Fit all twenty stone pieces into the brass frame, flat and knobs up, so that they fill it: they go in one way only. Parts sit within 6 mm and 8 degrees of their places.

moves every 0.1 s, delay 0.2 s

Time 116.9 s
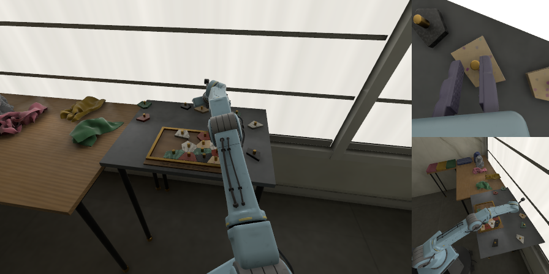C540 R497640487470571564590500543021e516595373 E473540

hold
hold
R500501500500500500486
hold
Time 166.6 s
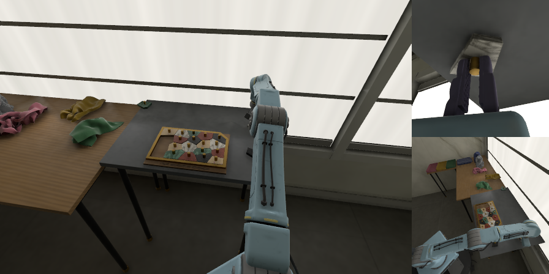C540 R561645449500600500408500540012e547585369 E473540

R498470499500499500500
R487469494500492500500
R474475488500485500500
R462484482500479500500e488457481
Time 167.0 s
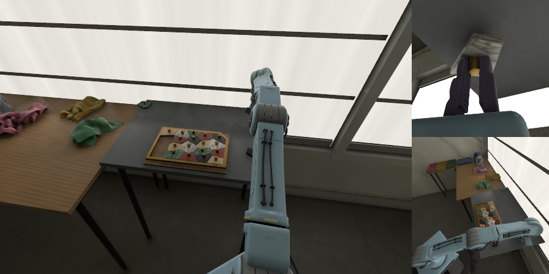C540 R560636449500600500407500538012e546583368 E473540

R456493478500475500500
R449496475500471500500
R446496474500470500500
R446496474500470500500
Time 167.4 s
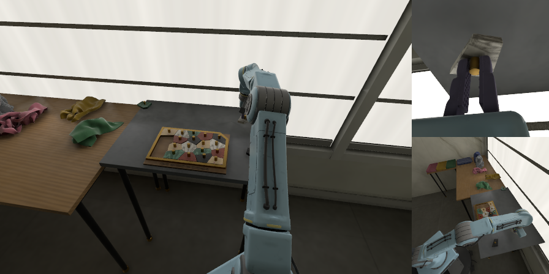C540 R542631441500600500400500504012e541566361 E473540

R445497474500469500500
R445497474500468500500
R445498474500468500500
R447500475500469500500
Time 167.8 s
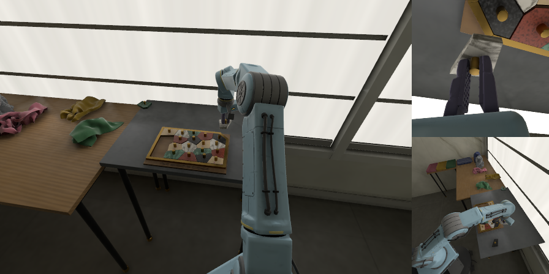C540 R518629429500600501409500459012e533554353 E473540

R447501474500469500500e486492492
R447501473500469500500e486494493
R448501474500469500500e484495495
R446501475500469500500
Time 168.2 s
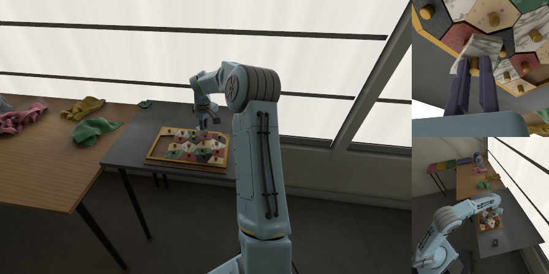C540 R495629418500600500438500421012e526548348 E473540

R447502476500470500500
R448503476499470500500
R448504476500469500500
R453504478500473501500
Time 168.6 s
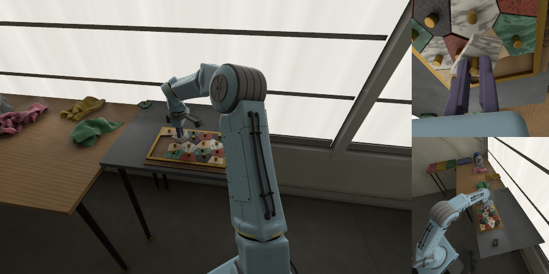C540 R469630405500600500486500401012e516547347 E473540

R464503483500480500500
R479510491500487500500
R490522495500494500500
R498520498
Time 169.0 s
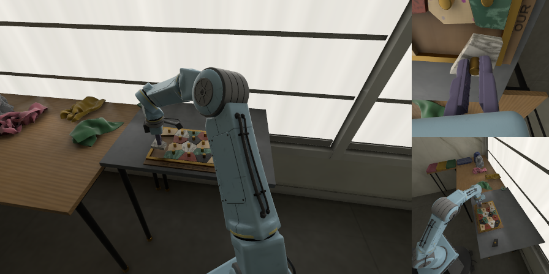C540 R453632398500600500518500402012e509549347 E473540

R499509499500500501500
R500501500
R501499500500500500500
hold
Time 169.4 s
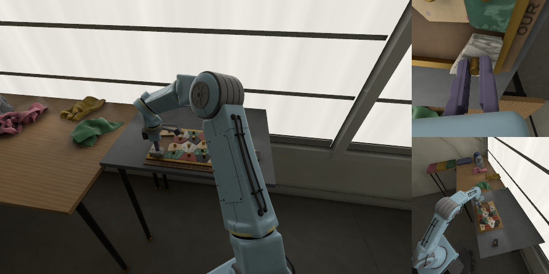C540 R452639397499600500521500402012e507552349 E473540

R500500499
R500502498
R500503497
R501504498
R501505500
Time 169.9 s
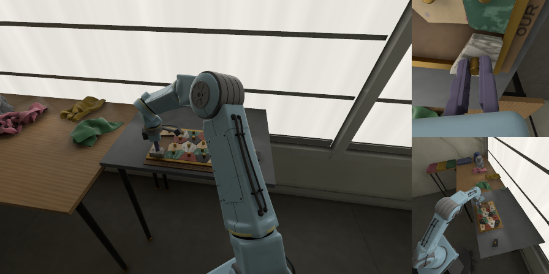C540 R452639397500600500521500402012e507552349 E473540

R500505500
R500504499
R500504499
R500503500
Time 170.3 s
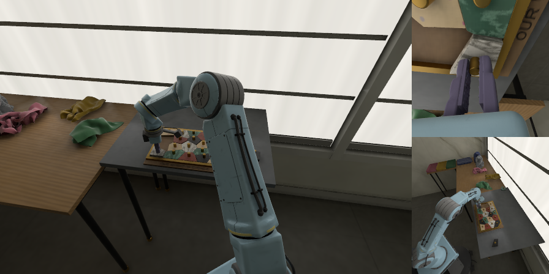C540 R452641397500600500521500402012e507552349 E473540

R500502500
R500502500
hold
hold
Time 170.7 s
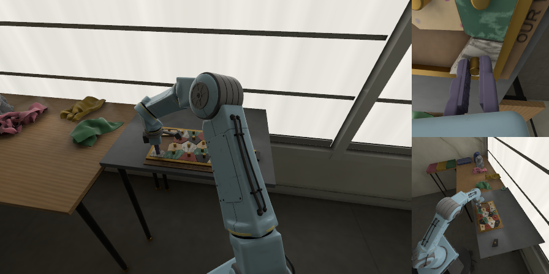C540 R452643396500600500521500402012e507553349 E473540

R500501500500500500515
R500501500500500500509
hold
hold
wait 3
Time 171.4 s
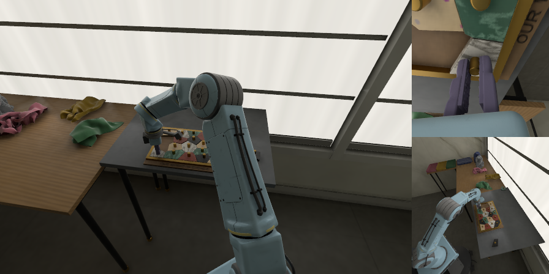C540 R452643396500600500521500402013e507553350 E473540

hold
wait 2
R500495499
R500482498
R506476497
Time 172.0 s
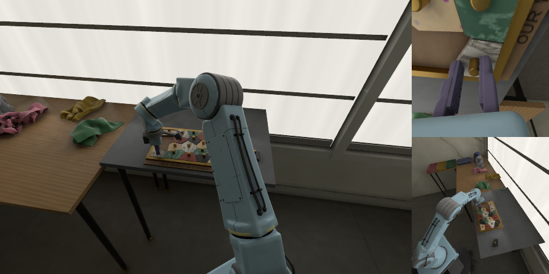C540 R452643396500600500521500402021e507553350 E473540

R520483498
R536493500500501500500e526488494
R552495500
R561495499500501500500
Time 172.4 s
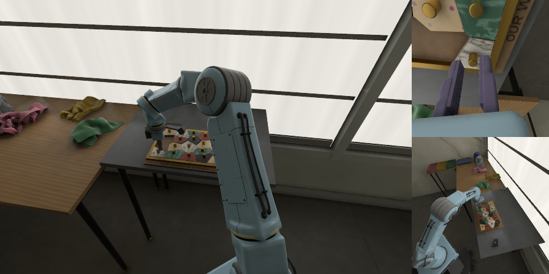C540 R458635395500600500521500402021e510548346 E473540

R562496499
R563497499499501500500
R564498499499502499500
R565499499500502499500
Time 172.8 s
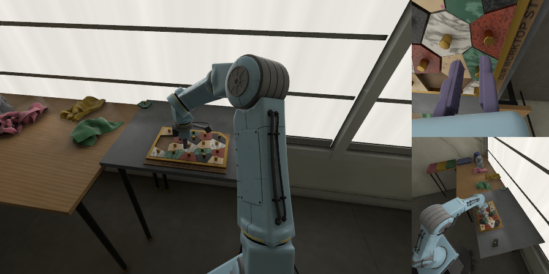C540 R484634395499600500519500402021e526541341 E473540

R564500499
R563501499500501500500
R563503499500501500500
R563504499500502500500e532500491
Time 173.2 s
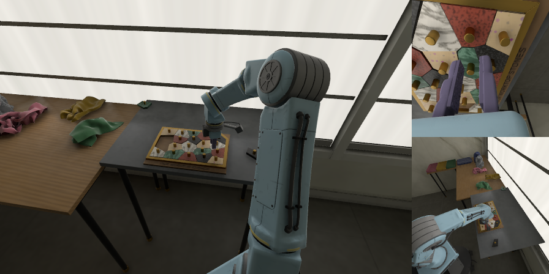C540 R513633395500600500517500401021e540537334 E473540

R563505499
R559507500
R549509500500501499500
R532508500
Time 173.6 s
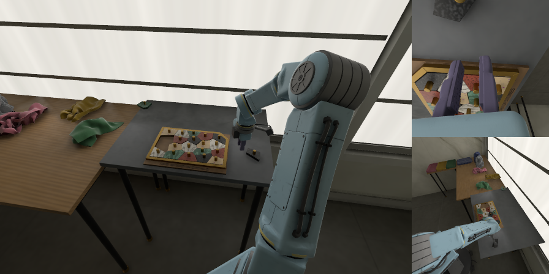C540 R540635394500600500515500401021e554536330 E473540

R515504499
R504501499
R499500500
hold
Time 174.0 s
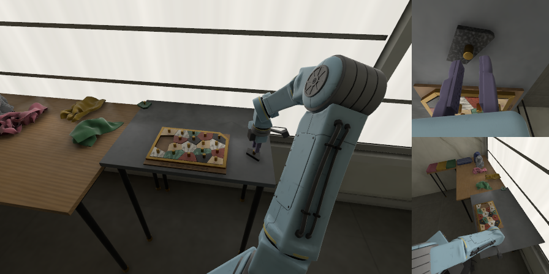C540 R552638394500600500514500401021e560538329 E473540

R499503502
R499511504500500501500
R499516506
R499514505
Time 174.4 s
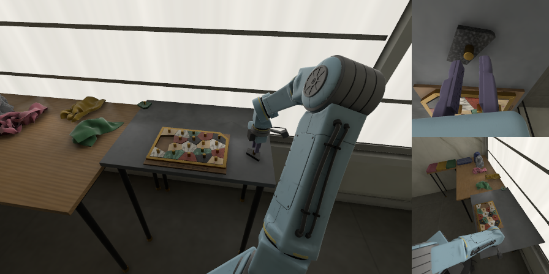C540 R552639395500600500514500401021e561538330 E473540

R499510502
R500506501
R500503501500500500487
hold
